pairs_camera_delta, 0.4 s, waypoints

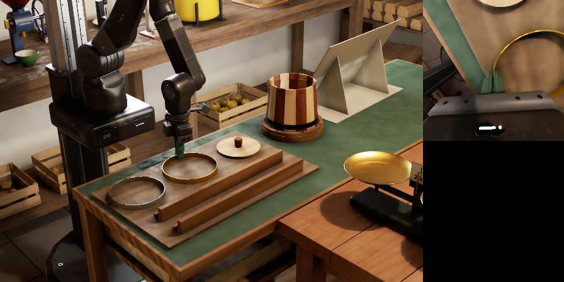R -98 39 1952, 0 86 52, 41 47 -78, 3. Base. Camera 936, -4 -89 -45

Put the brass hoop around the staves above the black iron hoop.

position x=+0 y=-16 z=-8 rotation rx=-0.1 ry=+0.0 rz=+0.0 grip=-3 | base forward=+0 left=+0 turn_left=+0.0
